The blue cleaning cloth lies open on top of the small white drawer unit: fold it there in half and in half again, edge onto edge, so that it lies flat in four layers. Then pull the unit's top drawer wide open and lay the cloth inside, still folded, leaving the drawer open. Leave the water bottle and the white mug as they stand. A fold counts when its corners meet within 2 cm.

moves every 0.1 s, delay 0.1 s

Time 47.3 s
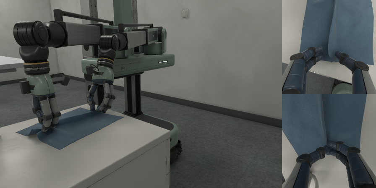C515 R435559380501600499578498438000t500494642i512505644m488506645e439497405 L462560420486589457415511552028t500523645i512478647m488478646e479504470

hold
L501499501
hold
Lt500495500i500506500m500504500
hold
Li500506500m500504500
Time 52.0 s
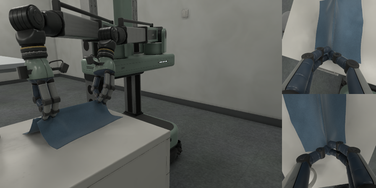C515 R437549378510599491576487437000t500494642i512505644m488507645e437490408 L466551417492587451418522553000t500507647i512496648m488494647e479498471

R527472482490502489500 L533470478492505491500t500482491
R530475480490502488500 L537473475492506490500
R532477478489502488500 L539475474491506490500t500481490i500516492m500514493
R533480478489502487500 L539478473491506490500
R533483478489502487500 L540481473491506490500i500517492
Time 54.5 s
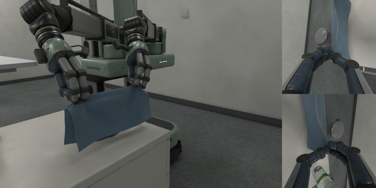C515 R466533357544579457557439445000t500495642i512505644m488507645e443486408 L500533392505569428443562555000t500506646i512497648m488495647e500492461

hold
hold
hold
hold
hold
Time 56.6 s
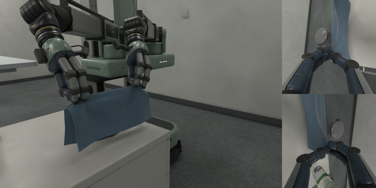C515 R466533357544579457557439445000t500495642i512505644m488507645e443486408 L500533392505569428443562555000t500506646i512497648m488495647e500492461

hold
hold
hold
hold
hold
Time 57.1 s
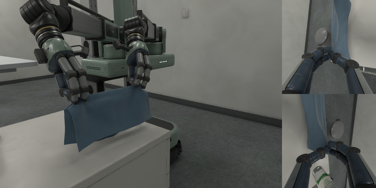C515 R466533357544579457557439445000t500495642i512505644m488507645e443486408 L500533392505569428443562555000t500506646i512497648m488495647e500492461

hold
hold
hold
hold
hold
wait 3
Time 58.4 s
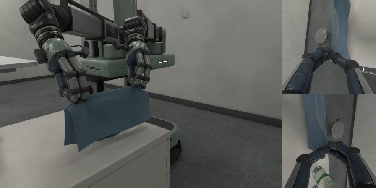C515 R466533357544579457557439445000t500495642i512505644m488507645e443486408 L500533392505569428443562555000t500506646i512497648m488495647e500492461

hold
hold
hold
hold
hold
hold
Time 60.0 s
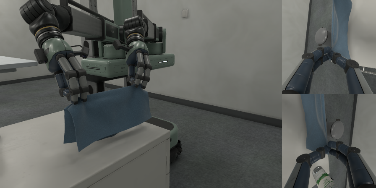C515 R466533357544579457557439445000t500495642i512505644m488507645e443486408 L500533392505569428443562555000t500506646i512497648m488495647e500492461

hold
hold
hold
hold
hold
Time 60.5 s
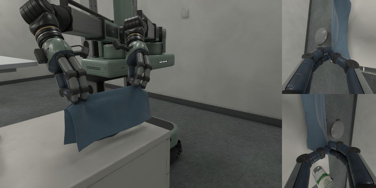C515 R466533357544579457557439445000t500495642i512505644m488507645e443486408 L500533392505569428443562555000t500506646i512497648m488495647e500492461

hold
hold
hold
R498506504501500502500 L497506504501500502500
R493513508503500503500 L493513508503500503500
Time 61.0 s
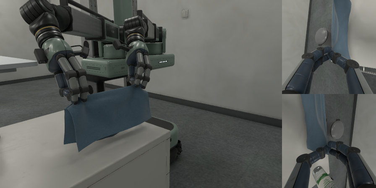C515 R466533357544579457557439445000t500495642i512505644m488507645e443486408 L500533392505569428443562555000t500506646i512497648m488495647e500492461

R484517516504500504500 L484517517504500505500
R475516524505500505500 L475516524504500505500
R468516530505500505500 L469516531504500505500
R466517533505500505500 L466518533505500505500
R466522532504500505500 L466522533505500505500
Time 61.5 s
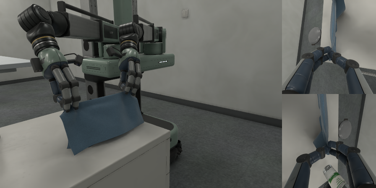C515 R456541366539584462560446441000t500495642i512505644m488507645e439490413 L490541401501573432439554558000t500506646i512497648m488495647e496495466

R467525531504500505500 L467526532505500505500
R469529529505500505500 L469528529505501505500
R472529527505500505500 L472530527505501505500
R475528524505500505500 L476528524505500505500
R478525521505500505500 L479525522504500505500
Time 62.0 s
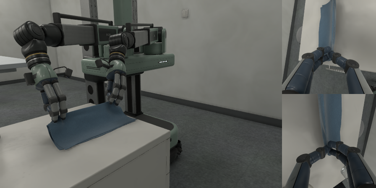C515 R443553380533589468564454438000t500495642i512505644m488507645e430497422 L476553414495578438436545562000t500506646i512497648m488495647e487503476

R483519517505500505500 L483519517504500505500
R488512512504500505500 L487512513504500504500
R493505507503500504500 L494506507503500503500
L497502504
hold
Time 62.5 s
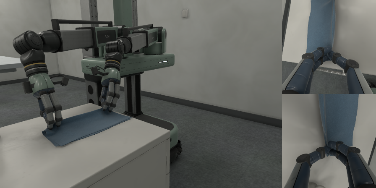C515 R436560386528592474566462436000t500495642i512505644m488507645e427502426 L470560421491581442433538564000t500506646i512497648m488495647e483508480

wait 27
Rt500514492i500488495m500487494 L501498500t500476485i500519489m500518490
R500498500t500502498i500500499m500498498 Lt500492493i500504495m500504496
R500497501t500486502i500514502m500513501 L500497501t500512498i500485498m500487499
R499497502t500479503i500520502m500519501 L500498502500501501500t500521500i500479499m500481500
R498497503t500478504i500521502m500520502 L498497503499501502500t500523501i500476500m500478501
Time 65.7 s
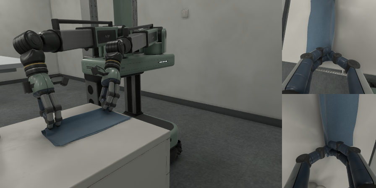C515 R436560386527593474567463435000t500493642i512508644m488508645e427502426 L470560421490581442433538564000t500507644i512495646m488493645e483508480

R498497503t500487502i500512501m500512501 L498497503498501502500t500514501i500485501m500486501
R497497504t500496501i500504501m500504501 L497497504498501502500t500505500i500494500m500494500
R496497504 L496497505497501502500m500499500
R495496505 L495497506497502503500t500499500
R495496506 L495497506496502504500
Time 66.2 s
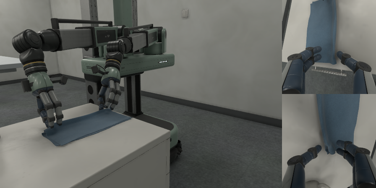C515 R434559387527593474567463435036t500473646i512526647m488526647e426501427 L469559422487579440433538564037t500528645i512474646m488473647e484508482

R494495507 L494496507496502504500
R493495508 L494495508496502504500
R492493508 L493493509495503504500
R493490508 L493490508495503504500
R494484506 L495485506
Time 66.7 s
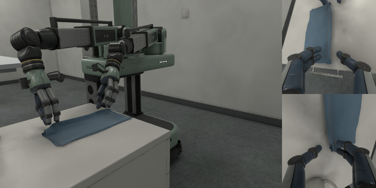C515 R431558390527593474567463435036t500473646i512526647m488526647e424500430 L466558425481575436433538564036t500527645i512474646m488473647e485509488

R497480504 L497480504498502502500i500499500
R500482501501503500500 L503482503498503500500t500496499i500502500m500503499
R502487499502507500500 L509488503497506498500t500500501i500499500m500501500
R504491498503513500500 L517492504495510496500t500497500i500502500m500503500
R504492497504518500500 L522492505494513495500t500501501i500500501m500500501
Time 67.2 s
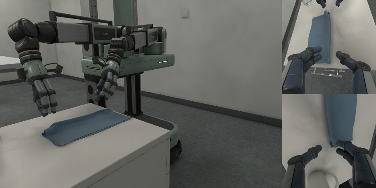C515 R430551392526593474564463433036t500473646i512526647m488526647e423494431 L465551427476571434436539566033t500525645i512474646m488475646e487505491

R505491497505520501500 L526491506493515495500t500501500
R505491496506521501500 L526491506492516495500m500499500
R507491497506521500500 L526494505492516494500
R508492498506521500500 L526498505492516494500
R510494499505521500500 L526503505492516494500
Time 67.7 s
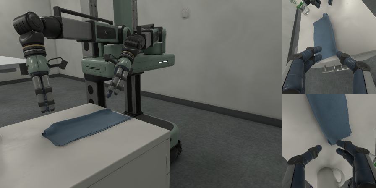C515 R431548390519595475545469416036t500473646i512526647m488526647e428491429 L474548429468567433452550572035t500527646i512474647m488475647e500505495

R513496501505521501500 L526506506492516494500
R516498502505521500500 L525508506492516494500
R518499504506521500500 L525509506492516494500
R519499504506521500500 L525510505492516494500
R520499505506521501500 L525510505492517494500
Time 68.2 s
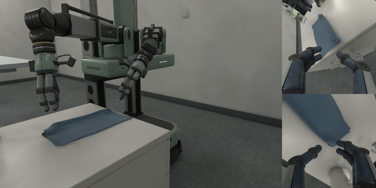C515 R437547390511597478512477403036t500473646i512526647m488526647e437489428 L486551431457562434478563574035t500527646i512474647m488475647e514510496

R520500504505521501500 L524510505492517494500
R520500504505521500500 L524511505492516494500
R519500504505521500500 L521515504492516494500
R519500505506521500500 L517519503492516494500
R519500504506521500500 L512524502492516494500
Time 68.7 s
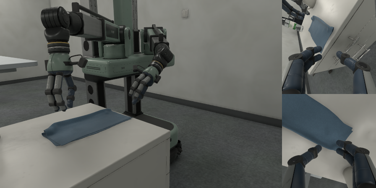C515 R445547392504599484480485403036t500473646i512526647m488526647e447488427 L496556433446558439502573568035t500527646i512474647m488475647e528516495

R519500504506521500500 L510528502492516494500
R519500504505521500500 L508529502492516494500
R519500504505521500500 L508530501492516494500
R519500504506521501500 L507530501492516494500
R518500504506520501500 L506530501492516494500
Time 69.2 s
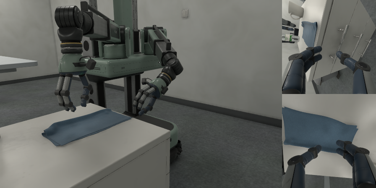C515 R453548394501600492450493413036t500473646i512526647m488526647e455488424 L500568434437556446524580555035t500527646i512474647m488475647e536527491

R516500504505517500500 L506526501494513495500
R512500503503513500500 L504519501495510496500
R508499502502508500500 L503511501497506497500
hold
hold
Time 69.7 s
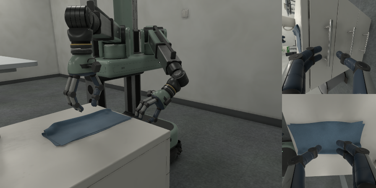C515 R460548395499600499431498428036t500473646i512526647m488526647e461489421 L502579434432556453539582542035t500527646i512474647m488475647e540536487

hold
R500512501500503500500
R501525502500505500500
R501531502500505500500
R501527502
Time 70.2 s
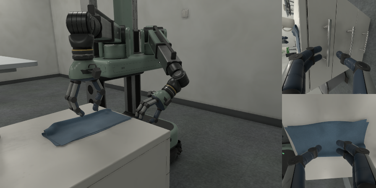C515 R460554395499600499428499431036t500473646i512526647m488526647e461492421 L502579434432556453540582541035t500527646i512474647m488475647e540537486

R500520501
R500515501
R500510500
R501507500
R501504501
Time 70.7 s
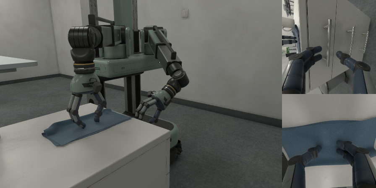C515 R460562396499600499427499432036t500473646i512526647m488526647e461500421 L502579434432556453540582541035t500527646i512474647m488475647e540536486

hold
Rt500506500i500494500m500494500
hold
hold
Rt500506500i500494500m500494500
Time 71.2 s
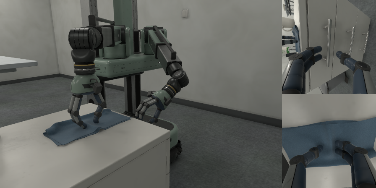C515 R460562396499600499427499432027t500478646i512522647m488522647e462500421 L502579434432556453540582541035t500527646i512474647m488475647e540537486

Rt500505500i500494500m500494500
Rt500505500i500494500m500494500
Rt500505500i500494500m500494500
Rt500505500i500495500m500494500
Rt500505500i500495500m500495500
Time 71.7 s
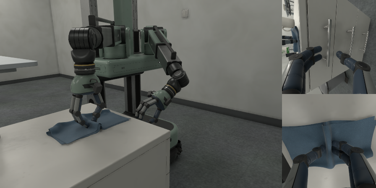C515 R460562396499600499427499432013t500484645i512515647m488515647e462500421 L502579434432556453540582541035t500527646i512474647m488475647e540537486

Rt500505500i500495500m500495500
Rt500505500i500495500m500495500
Rt500505500i500495500m500495500
Rt500505500i500495500m500494500
Rt500505500i500494500m500494500
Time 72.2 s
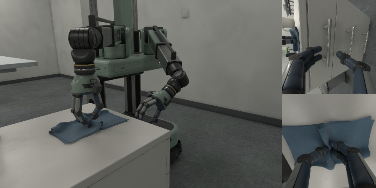C515 R460562396499600499427499432000t500491646i512508647m488508647e462500421 L502579434432556453540582541035t500527646i512474647m488475647e540537486

Rt500501499i500494499m500493499
Ri500492499m500498499
Rt500512494i500490495m500490495
Rt500522489i500485492m500484492
Rt500530484i500480488m500478488
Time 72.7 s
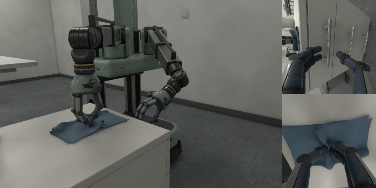C515 R460562396499600499427499432000t500490646i512505647m488506647e462500421 L502579434432556453540582541035t500527646i512474647m488475647e540537486

hold
hold
Rt500527484
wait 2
Rt500524486i500482490m500481490
Rt500512493i500493495m500492495
Rt500498499i500505499m500504499
R500501500t500493500i500509500m500509500
Rt500492500i500509500m500509500
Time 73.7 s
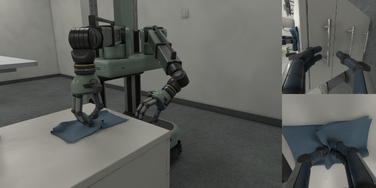C515 R460563396499600499427499432000t500491645i512507646m488507646e462500421 L502579434432556453540582541035t500527646i512474647m488475647e540537486

Rt500492501i500508501m500509501
Rt500493501i500507501m500507501
Rm500505501
R500500500500499500500t500498500i500503500m500502500
R501501500500497500500t500505499i500497499m500497499
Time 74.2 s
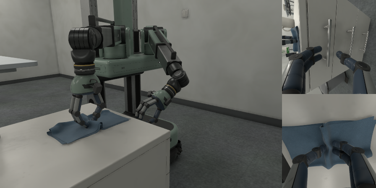C515 R460563396499600499427499432015t500484645i512516646m488516646e462500421 L502579434432556453540582541035t500527646i512474647m488475647e540536486

R501501500500494500500t500511497i500491498m500492498
R501500500500493500500t500516494i500487496m500487496
R501500500500494500500t500515493i500488495m500488495
R501499500t500507497i500493498m500493498
Rt500502500i500497500m500497500
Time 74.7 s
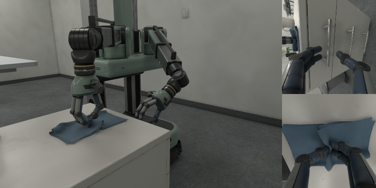C515 R460563396499600499432499427000t500493642i512509644m488509644e462501421 L502579434432556453540582541035t500527646i512474647m488475647e540537486

Rt500500501i500499501m500499501
Rt500502500i500498500m500498500
Rt500511495i500491496m500491496
Rt500519490i500484493m500485493
Rm500484493
Rt500518490
hold
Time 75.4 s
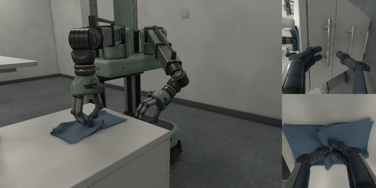C515 R460563395499600499433499426000t500494643i512508645m488508645e462501421 L502579434432556453540582541035t500527646i512474647m488475647e540536486

Ri500484493
Rt500519489
Rm500484492
hold
R500498500
R499490499498500502500
R497479497496500504500
R495464494493500506500
